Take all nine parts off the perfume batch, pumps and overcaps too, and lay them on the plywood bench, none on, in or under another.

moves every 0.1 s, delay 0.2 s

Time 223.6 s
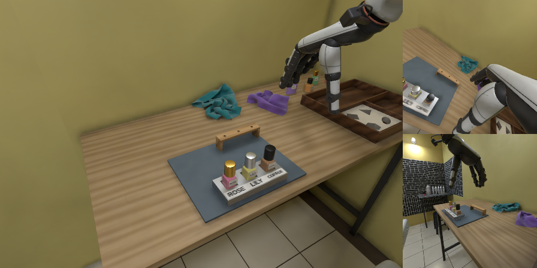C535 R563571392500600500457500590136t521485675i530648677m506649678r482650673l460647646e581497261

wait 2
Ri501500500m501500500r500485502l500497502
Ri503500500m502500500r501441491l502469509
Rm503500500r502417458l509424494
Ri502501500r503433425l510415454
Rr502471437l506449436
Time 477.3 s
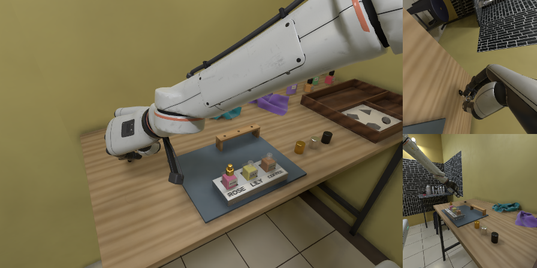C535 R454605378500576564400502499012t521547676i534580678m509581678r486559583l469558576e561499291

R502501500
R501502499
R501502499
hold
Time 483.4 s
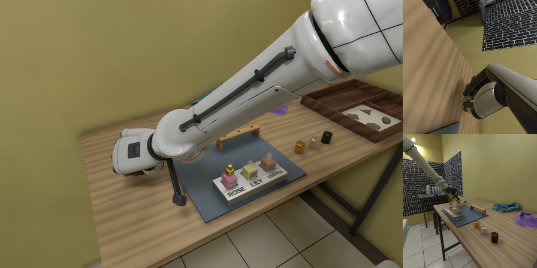C535 R454619377501577564400502499012t521546677i534580678m508580678r486559584l469558576e555501295

R501501500
R501502500
R501502500
R502502500m500498500
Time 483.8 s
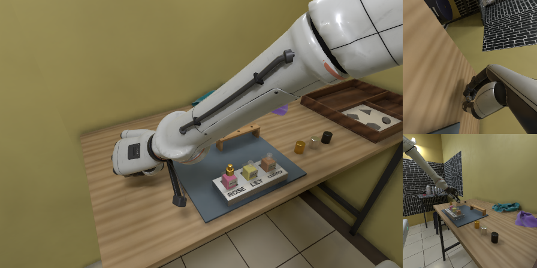C535 R454620377501576565400502499012t521546677i534580678m508580677r486559584l469558576e555501295

R502502500
R501499500
hold
hold
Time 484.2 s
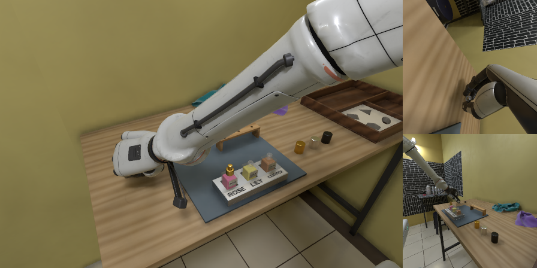C535 R454621377501576565400502499012t521546677i534580678m508580678r486559584l469558576e554502295

hold
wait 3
R501500500501500500500
R501501500502500500500
R502502499503501500500
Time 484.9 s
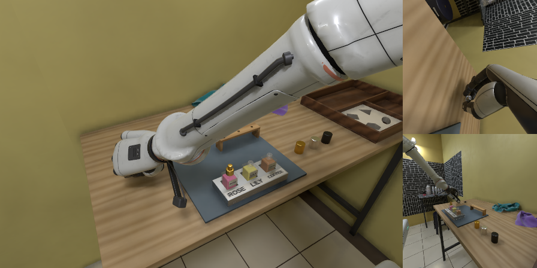C535 R454620378501576565400502499012t520546677i534580678m509580678r486559584l469558576e554502295

R502502498503501500500
R501501497503501500500
R501501498504501500500
R501501499504501500500
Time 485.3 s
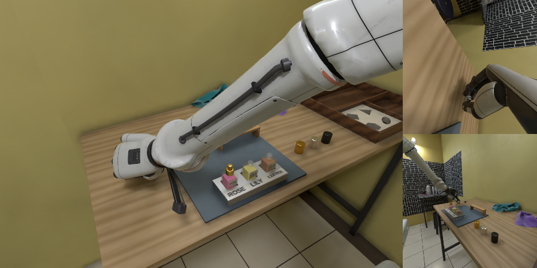C535 R454621377501574568400502500012t521546677i534580678m509580678r486559584l469558576e554502295

R501501498503501501500
R501501498503500501500
R501501498503500500500
R501501499503501500500
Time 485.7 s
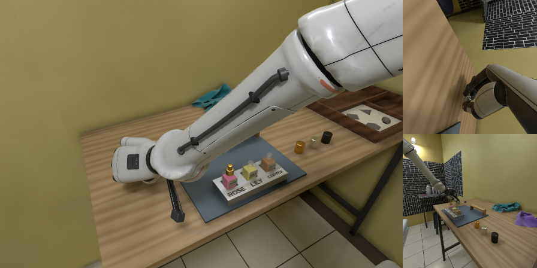C535 R454622377502570571400501501012t520546677i534580678m509580678r486559584l469558576e552502295

R501501499504501500500
R501501498504501500500
R500502498503501500500
R501502498503501500500
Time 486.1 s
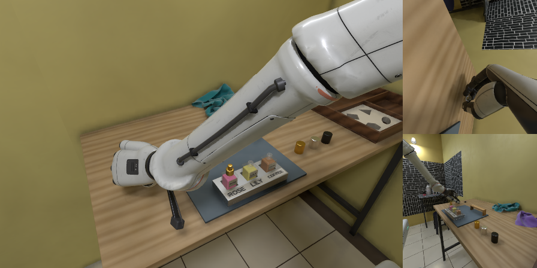C535 R454622376503565576400501503012t520546677i534580678m509580678r486559584l469558576e551503294

R501501498503501500500
R501501499503501500500
R501501499504501500500
R501501498504500500500
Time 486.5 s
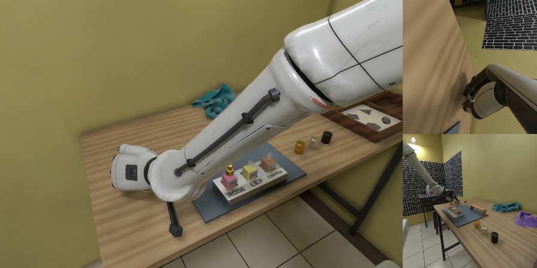C535 R454623376504562578400501504012t520546677i534580678m509580678r486559584l469558576e549503294

R501501498503500500500
R501501499502501500500
hold
hold
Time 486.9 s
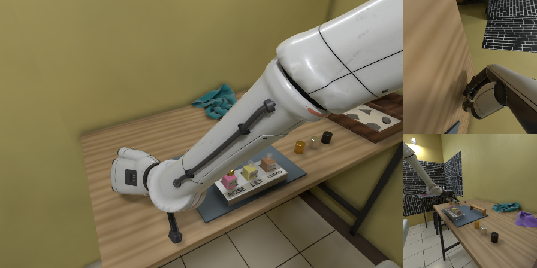C535 R454623375505558581400501505012t520546677i534580678m509580678r486559584l469558576e547504294

hold
Rt500504499i500499500m500498499
Rt500501500m500499500
Rt500499500i500501500m500501500
Rt500498500m500502500
